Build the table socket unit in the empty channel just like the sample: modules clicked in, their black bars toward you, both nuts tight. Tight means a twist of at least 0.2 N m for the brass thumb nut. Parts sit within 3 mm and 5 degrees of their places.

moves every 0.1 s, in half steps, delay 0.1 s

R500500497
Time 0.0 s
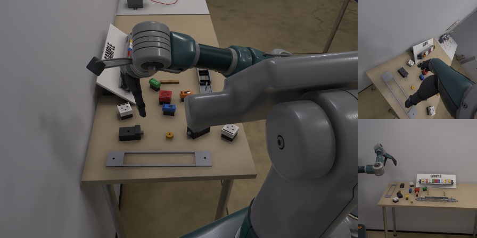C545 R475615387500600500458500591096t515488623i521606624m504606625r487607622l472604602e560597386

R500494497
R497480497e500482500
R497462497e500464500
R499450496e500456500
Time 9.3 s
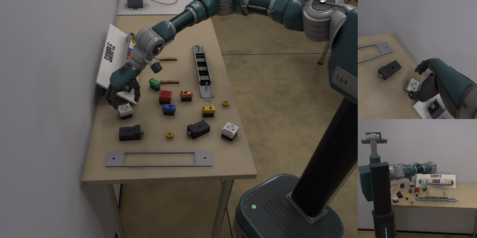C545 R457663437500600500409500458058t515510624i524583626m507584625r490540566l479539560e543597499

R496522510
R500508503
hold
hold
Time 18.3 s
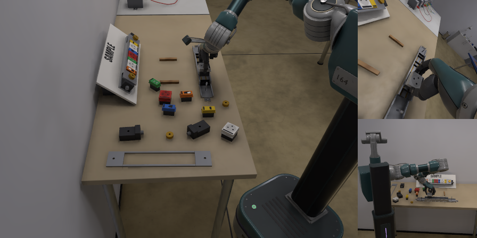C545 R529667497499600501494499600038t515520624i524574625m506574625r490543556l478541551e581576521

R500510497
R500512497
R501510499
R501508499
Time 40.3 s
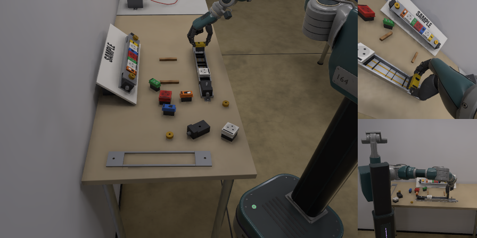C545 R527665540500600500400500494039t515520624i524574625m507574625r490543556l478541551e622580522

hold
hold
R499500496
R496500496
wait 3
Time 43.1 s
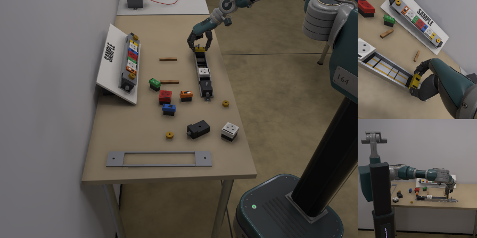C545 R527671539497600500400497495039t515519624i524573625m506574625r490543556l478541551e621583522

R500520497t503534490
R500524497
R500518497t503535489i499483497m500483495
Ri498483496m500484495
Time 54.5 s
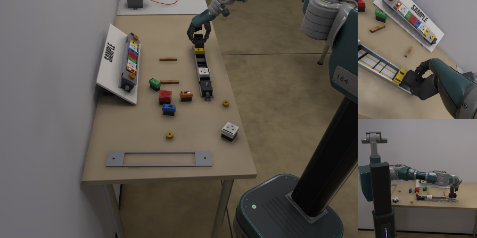C545 R527667550499600500400499494034t515522624i524571625m506572626r490543556l478542551e621589522

R499510496
R499510496t501527492m500486495
R499510496
R500510497
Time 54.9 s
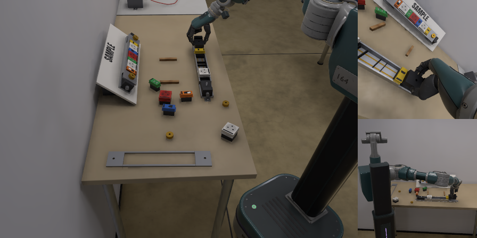C545 R527670550499600500400499494034t515522624i524571625m506572625r490543556l478542551e620590522

R500510497
R500510497
R497510497
R497510497
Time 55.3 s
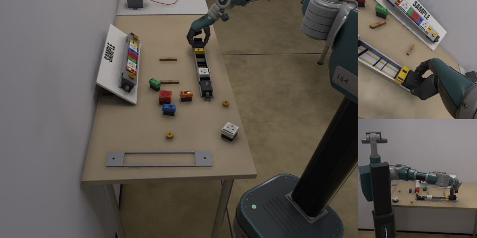C545 R527672550499600500400499494034t514522624i524571625m506572625r490543556l478542551e620591522

R497510497
R497508497
R497506497500498500500t503527492i499488497m499487495
R496506496
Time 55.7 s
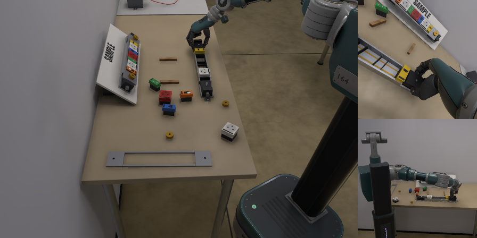C545 R526674550499600500400499494034t514522624i524571625m506571625r490543556l478542551e619592523

R496506496
R497508497t504530491
R500508497500502500500t504532490i498488497m500487496
R499500499500500500500t504533489i498487497
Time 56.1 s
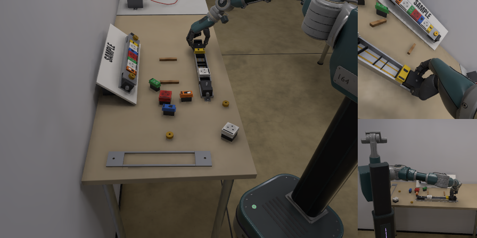C545 R526674550499600500400499494034t514521624i524570625m506570625r490543556l478542551e618593523

Rm499486496
R497500497m499486495
Rt504532489
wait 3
R499500499500496497500
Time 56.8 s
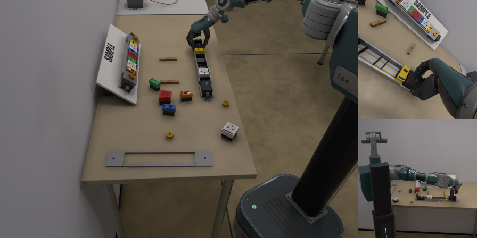C545 R526674550499600500400499494034t514521624i524570625m506571625r490543556l478542551e619593523

R499500499499494496500t505531490
R499502499
R497502497499502499500
R496500496500506500500
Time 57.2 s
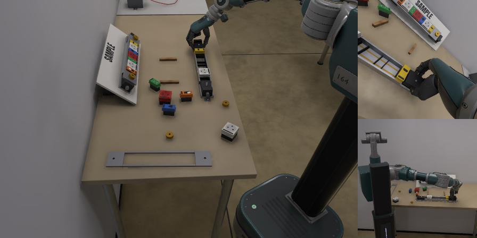C545 R526674550501600499400501491034t515521624i524570625m506570625r490543556l478542551e618593523

R497502494501506499500t503530491i499487497m500487496
R500502494501500499500
R500500494500494500500
R501498496
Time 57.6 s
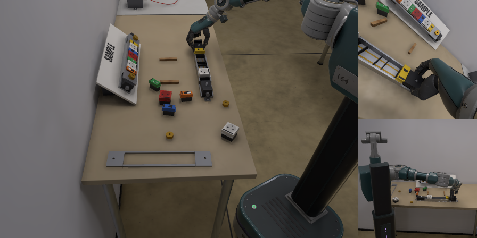C545 R526675550501600499400501493034t515521624i524570625m506570625r490543556l478542551e617592523

R503500497500502500500t503529491i498488497m499488496
R503500497500506500500
R501500499
R500502500500498500500i499487497
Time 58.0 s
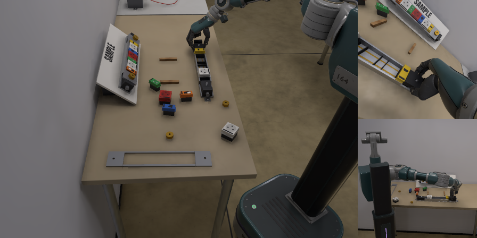C545 R527675550501600499400501494034t515522624i523571625m506571625r490543556l478542551e618592523

R496502499500492500500
R497500497501496499500
R499500496501502499500
Rt501530491
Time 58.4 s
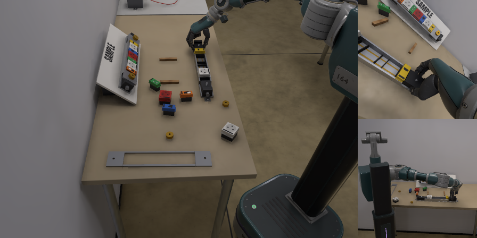C545 R526675551501600499400501492034t516522624i524571625m506571625r490543556l478542551e617593523

R499500496500502500500
hold
hold
Rt502529491
R500504497
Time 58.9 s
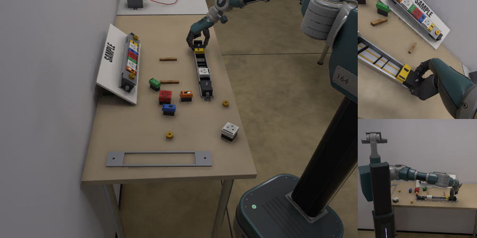C545 R526675550501600499400501493034t515522624i524571625m506571625r490543556l478542551e617593523

R500508497
R500510497
R500506497
hold
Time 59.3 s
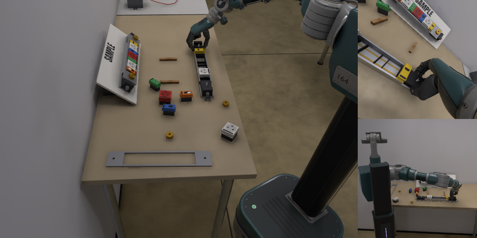C545 R526677550501600499400501493034t515522624i524571625m506571625r490543556l478542551e617593523

hold
Rt500515497i500493499m500494499
Rt500501500i500500501m500499500
R500502497t500499500i500501500m500501500
Rt500499500i500502500m500502500
R500500497t500499499i500502499m500503500
R500494497t500498500i500503500m500504501
R500482497t500492500i500508500m500510501r500499504l500498502
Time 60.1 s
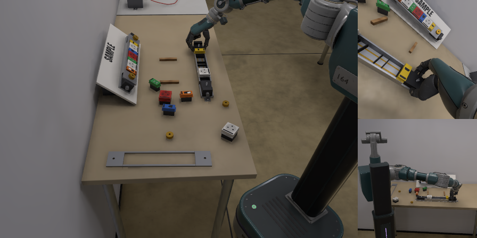C545 R526677550501600499400501493039t515518624i524573625m506572625r490543556l478542551e617593523

R501466496t500491500i500509500m500510500l500499503
R503438497t500494500r500498507l501498506
R500410500e511464500
R500404500r499500503l500500503
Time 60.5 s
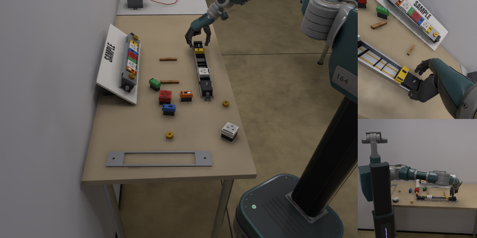C545 R527669550501600499400501493057t515510624i524582625m506583625r490541561l478540555e619588523

R501414499i500501500r500500502l500500502
R500438497r500500502
R500460497
R499480499r500499501l500500501
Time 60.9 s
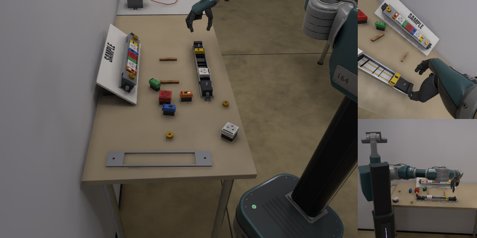C545 R527652551501600499400501493059t515510624i524583625m506584625r490541565l479540558e622579522

hold
hold
R500500497
hold
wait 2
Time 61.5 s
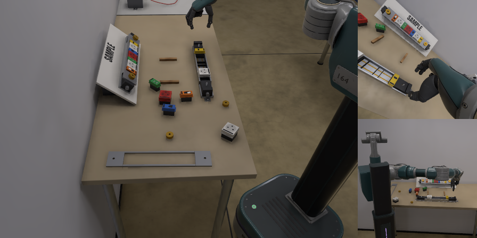C545 R527649551501600499400501493059t515510624i524583625m506584625r490540566l478540559e622578522

R501500499
hold
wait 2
B499499496
B496495484
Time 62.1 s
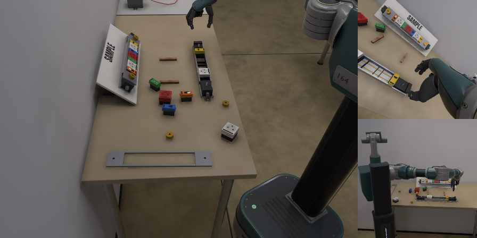C545 R527649551501600499400501493059t515510624i524583625m506584625r490540566l478540559e622578522

B491489467
B486483451
R504500501 B482479439
B480478433
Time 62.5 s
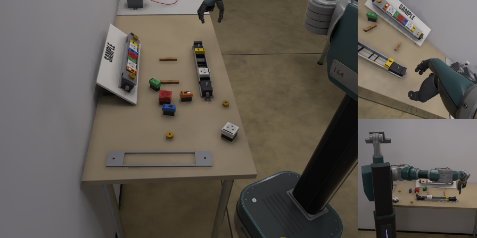C545 R544649569502600499400502504059t515510624i524583625m506584625r490540566l478540559e632578528

B480478432
B481479436
B484482444
B488486457
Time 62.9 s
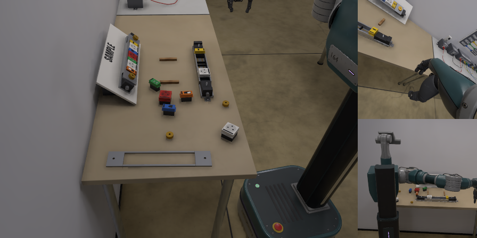C545 R581649596501600498403501524059t515510624i524583625m506584625r490540566l478540559e660578538

B492491473
hold
hold
hold
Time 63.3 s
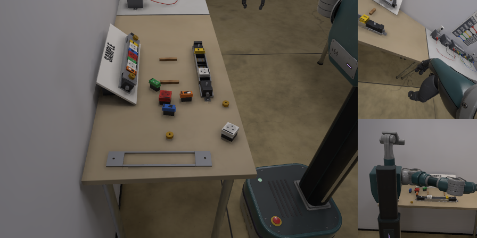C545 R595649603500600498405501530059t515510624i524583625m506584625r490540566l478540559e672578541

hold
hold
hold
hold
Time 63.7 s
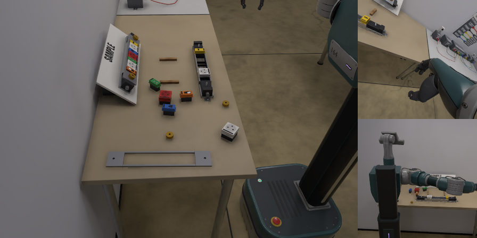C545 R594649603501600498405501530059t515510624i524583625m506584625r490540566l478540559e672578541

hold
R497498494
R488500484500496500500i500501500m500501500
R475502468500488500500
R460504444500480500500
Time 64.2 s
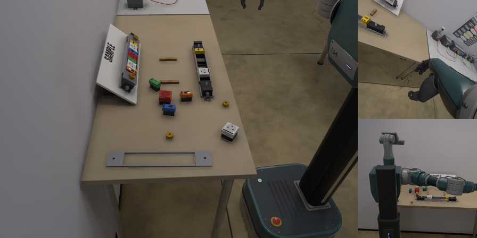C545 R593649602501600498404501529059t515510624i524584625m506584625r490540566l478540559e672578541

R446506424500474500500
R433508404500468500500e487506510
R424510392500464500500e478510515
R422510392500464500500
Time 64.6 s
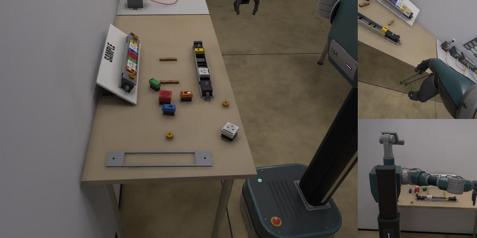C545 R583651587501600499401501511060t515510624i524584625m506584625r490540566l478540559e670577542

R421512395500464500500
R420510394500462500500e451506527
R423510394501462501500e444514529
R424510395499462501500e437518530
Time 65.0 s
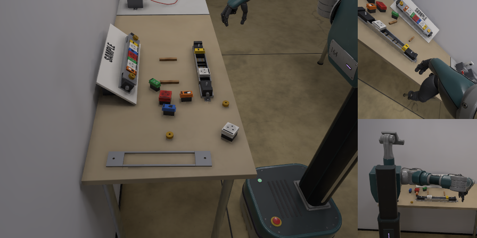C545 R566653564501600500401501483060t515510624i524584625m506584625r490540566l478540559e662577547

R424510398499464501500e429516530
R426512400500464500500
R428514397500462500500
R426510397499462501500
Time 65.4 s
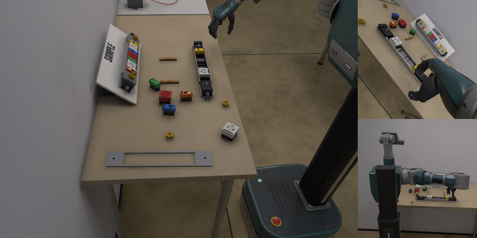C545 R549656542501600500410501456060t515510624i524584625m506584625r490540566l478540559e646580553

R426508397500464503500
R426508400501464501500
R426510397500464500500
R427510395499462501500
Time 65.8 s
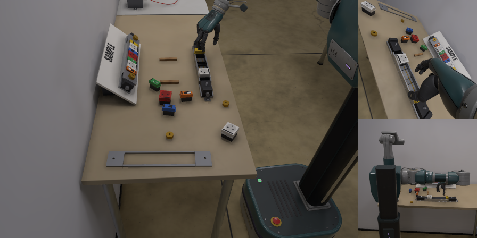C545 R533658521501600500426501433060t515510624i524584625m506584625r490540566l478540559e624584557

R427508395500462503500
R428508397500464503500
R427510395500464500500e376522458
R429510394500464500500e381518448
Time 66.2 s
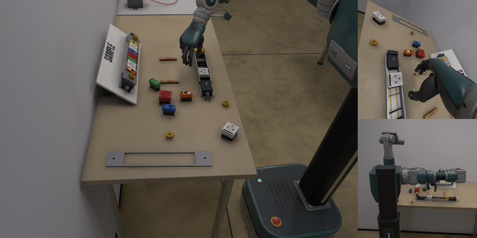C545 R516661498500600500447500415060t515510624i524584625m506584625r490540566l478540559e598590553

R430510395500464503500
R434512400500464503500
R438510407499468501500
R449510424499474501500
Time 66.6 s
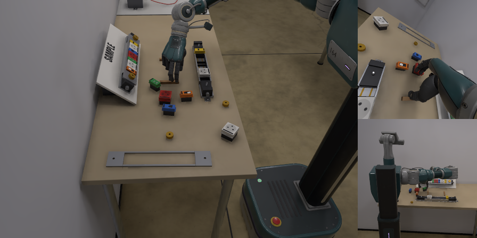C545 R501663476500600500472500404060t515510624i524584625m506584625r490540566l478540559e573594540

R462512443501480501500
R477514464501488501500
R490514481
R497510494499498501500
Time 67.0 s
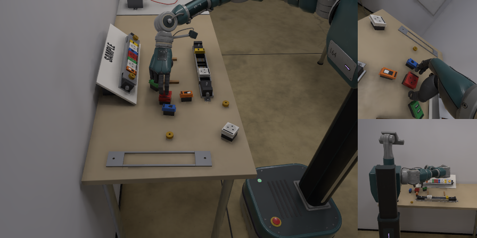C545 R491666463500600500488500401060t515510624i524584625m506584625r490540566l478540559e560598527

hold
hold
hold
hold
hold
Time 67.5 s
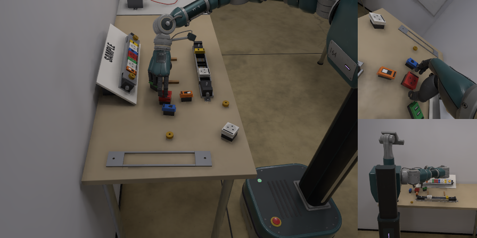C545 R491668463500600499489499401060t515510624i524584625m506584625r490540566l478540559e559599526

hold
R504498499
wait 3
R503502492
R503508486
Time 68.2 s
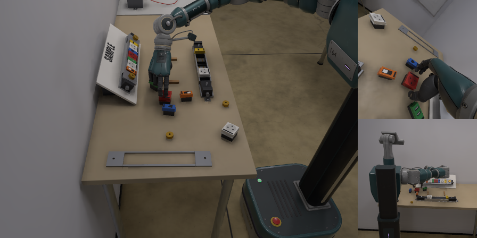C545 R491668463500600499489499401060t515510624i524584625m506584625r490540566l478540559e559599526

R504518487501498499500
R503526494
R503524497
R501518499
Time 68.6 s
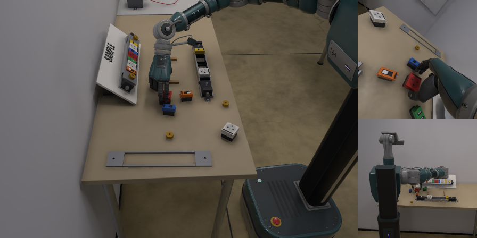C545 R491672461501600500490500401060t515510624i524584625m506584625r490540566l478540559e558601524

R503508497
R503502497
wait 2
Rt500506500i500494500m500495500
Rt500512500i500489500m500489500
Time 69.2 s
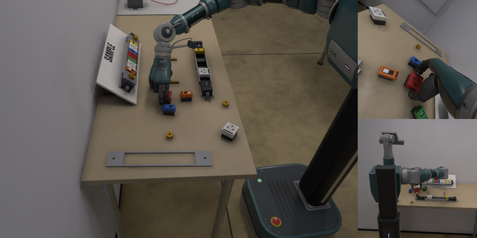C545 R491674461500600500489500401060t515510624i524584625m506584625r490540566l478540559e558602524

Rt500512500i500488500m500488500
Rt499500500i500499500m500499500
Rt500506499i499498499m500499499r500500499l501500499
Rt501508499r500501498l501500498
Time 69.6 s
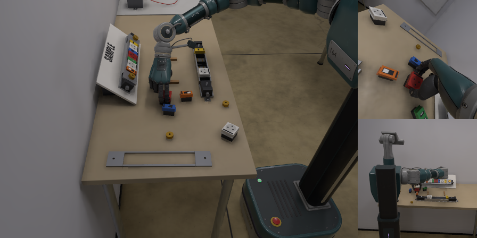C545 R491674461500600500489500401043t515517625i524575626m506576625r490540566l478540559e558602524

R501488499t501510498i499495499m500496499
R501470499t501510498i500494499m500495499r500501498l500500498
R503452500t501511498i500493499m500494499r500500498l500500498
R504442504501496501500t501511498i500492499m500493499r500500498
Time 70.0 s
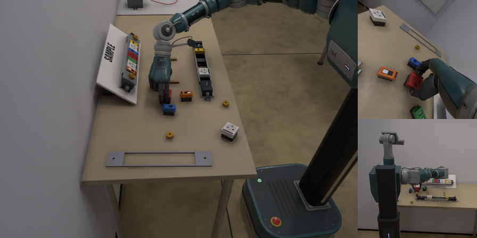C545 R491672461500600500489500401041t515520624i524576625m506576625r490541564l479540557e558601524

R511442514500486500500t501513498i499492499r500500498
R522454529500472500500t501515497i499491499m500492498l500500499
R536472546500454500500
R548484562500438500500t501518497i499490499m500491498r500501499l500501499
